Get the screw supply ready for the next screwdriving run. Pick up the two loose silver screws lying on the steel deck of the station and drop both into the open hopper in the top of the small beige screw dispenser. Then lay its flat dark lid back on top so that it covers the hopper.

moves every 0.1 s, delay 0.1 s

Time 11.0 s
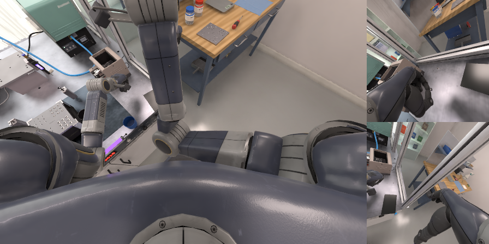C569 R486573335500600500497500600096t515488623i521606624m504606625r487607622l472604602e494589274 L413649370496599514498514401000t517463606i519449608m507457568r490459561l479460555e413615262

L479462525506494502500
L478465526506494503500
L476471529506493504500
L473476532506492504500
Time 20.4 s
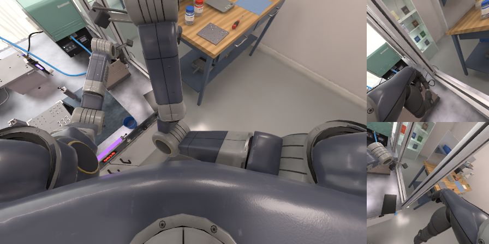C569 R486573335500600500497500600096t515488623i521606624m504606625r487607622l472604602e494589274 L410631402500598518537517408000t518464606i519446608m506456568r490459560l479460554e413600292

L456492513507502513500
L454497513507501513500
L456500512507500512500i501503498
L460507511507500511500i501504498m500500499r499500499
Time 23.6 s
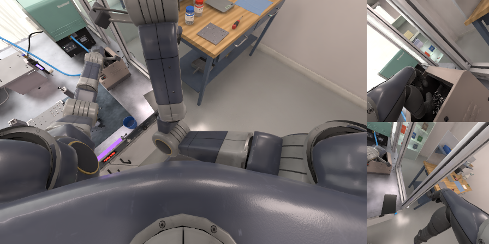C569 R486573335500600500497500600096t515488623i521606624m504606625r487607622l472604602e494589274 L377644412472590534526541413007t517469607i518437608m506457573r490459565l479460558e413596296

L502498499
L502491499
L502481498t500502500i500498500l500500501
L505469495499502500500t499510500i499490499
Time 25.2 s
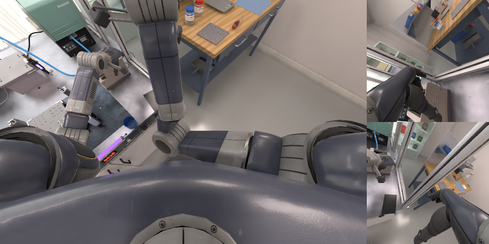C569 R486573335500600500497500600096t515488623i521606624m504606625r487607622l472604602e494589274 L416630384475592531469522408071t515512623i515395624m506456574r490460566l479461560e404607270

L537523472496516506500
L538526473497516506500
L538528473497516506500
L537529472498516507500e506508484
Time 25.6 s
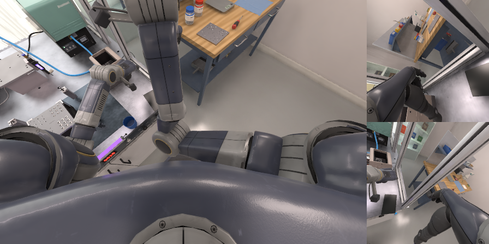C569 R486573335500600500497500600096t515488623i521606624m504606625r487607622l472604602e494589274 L432641373474591532446514417071t515512623i515395624m506456574r490460566l479461560e408612262

L536529472498516507500e505507484
L535527473499516506500
L534526474499515506500
L527521479499512505500
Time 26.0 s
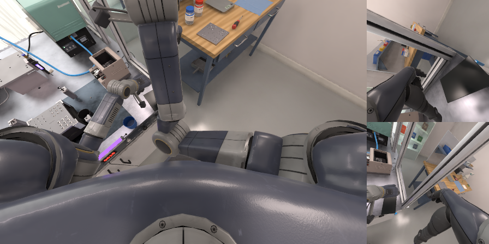C569 R486573335500600500497500600096t515488623i521606624m504606625r487607622l472604602e494589274 L447653362473589537426506433071t515512623i515395624m506456574r490460566l479461560e412616255

L518514486499508504500
L510507493500505502500
L504502497
hold
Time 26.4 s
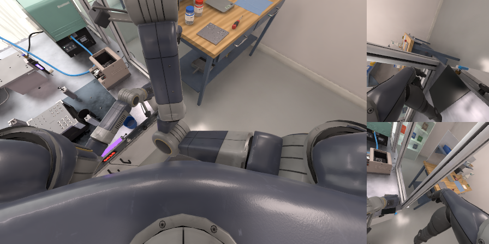C569 R486573335500600500497500600096t515488623i521606624m504606625r487607622l472604602e494589274 L454659357473588540419501441071t515512623i515395624m506456574r490460566l479461560e412616254

hold
hold
hold
hold
hold
L500500499
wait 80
L502508499
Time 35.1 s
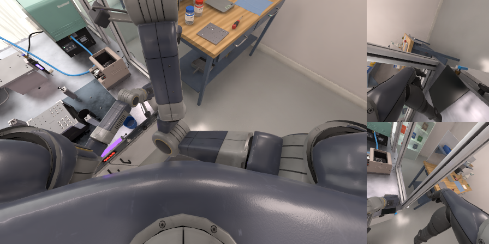C569 R486573335500600500497500600096t515488623i521606624m504606625r487607622l472604602e494589274 L454659357473588539419501441071t515512623i515395624m506456574r490460566l479461560e412616254

L502517499500499500500
L501520499
L501518498
L501515498
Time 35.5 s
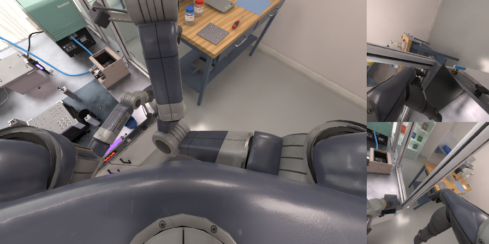C569 R486573335500600500497500600096t515488623i521606624m504606625r487607622l472604602e494589274 L454666357473588539420501441071t515512623i515395624m506456574r490460566l479461560e414618253

L501513499t500494502i500509502
L501508499t500486502i500511502
L501503499t500487501i500509501
L501501499t501494500i500506500
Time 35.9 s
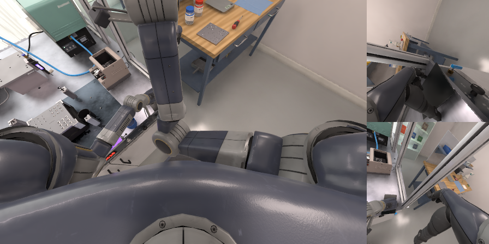C569 R486573335500600500497500600096t515488623i521606624m504606625r487607622l472604602e494589274 L454671357473588539420501441060t513506625i515404625m506456574r490460566l479461560e415618253

Lt502499501i500504501l500500499
Lt503496502i501507502m500500497r500500497l500500497
hold
Lt503492501i501507500m500500497r500500497l501500497
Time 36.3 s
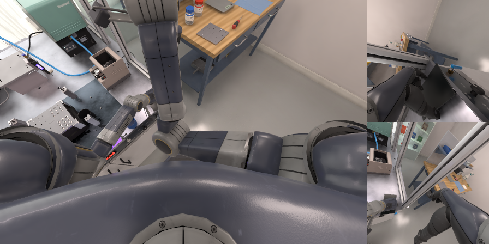C569 R486573335500600500497500600096t515488623i521606624m504606625r487607622l472604602e494589274 L454671357473588539420502441060t513506624i514405626m506456572r490460564l478461558e415618253

Lt503493501m500500497r500500497l501499498
hold
Lm500500497r500499498l500500498
L500500499
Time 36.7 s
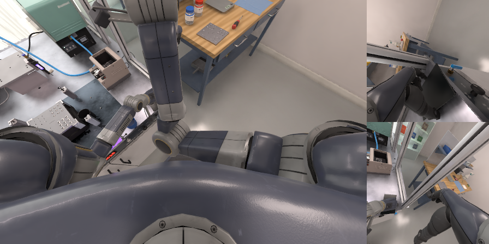C569 R486573335500600500497500600096t515488623i521606624m504606625r487607622l472604602e494589274 L454671357473588539420501441060t513506624i515406625m506456568r490460561l479460555e415618253

L500494500
L498487501i500506501m500500499r500499498l500499499
L492479506
L484474511501499500500t499492501
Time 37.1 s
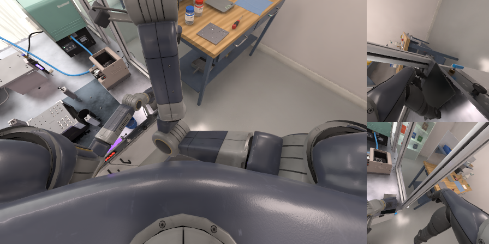C569 R486573335500600500497500600096t515488623i521606624m504606625r487607622l472604602e494589274 L452666358473588539420501441059t516506624i515405625m506456567r490458559l478459554e413617254

L476469516501498500500
L471465520501497500500
L469463522501497501500
L469462522501498501500
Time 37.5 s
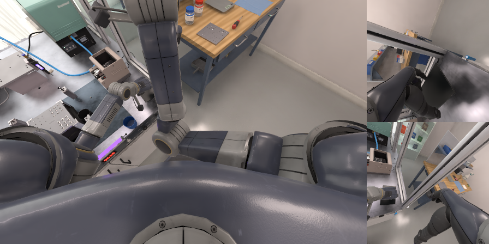C569 R486573335500600500497500600096t515488623i521606624m504606625r487607622l472604602e494589274 L440651366471587539422502437059t515505624i515405625m506456567r490458559l478459553e404610261

L469462522501498501500t499494501
L469463522501498501500
L468465523501497501500
L466468524501497501500e485474520
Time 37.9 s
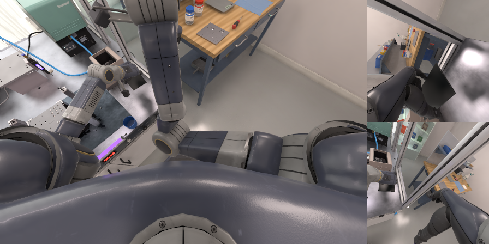C569 R486573335500600500497500600096t515488623i521606624m504606625r487607622l472604602e494589274 L425636377468587539424501435059t515505624i515405625m506456567r490458559l478459553e396600269

L463474526501497501500e488475519
L460480528502497501500e493478520
L459487529502497501500
L458492529501497501500
